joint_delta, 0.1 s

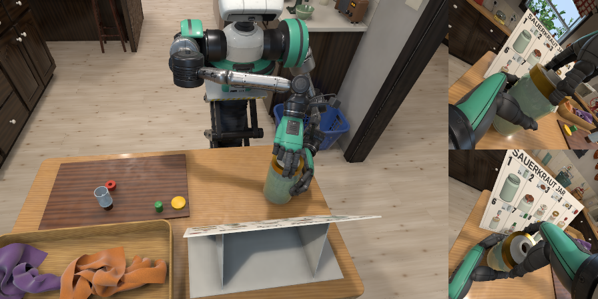R joints 111 7 -92 76 -114 91 -93, 584 44 168, 0 0 -100, 94 -34 0, 87, tips 14 -6 125, 24 97 125, 6 97 125, -10 40 64, -21 39 58. L joints 23 28 -22 109 45 -29 72, 584 50 89, 28 -94 -20, -96 -29 -1, 93, tips 15 8 124, 21 -100 126, 4 -99 126, -13 -98 122, -28 -94 107. Torso joints 234. Base. Camera 1069 -251 760, -67 14 -73, 15 99 5

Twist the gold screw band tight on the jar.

R502467494459504547567485t502529502i499485501m500483499r500500497l501500498 L499498501501496498503485t500473503i500511503m501515499r500506501l500500500 B500500500
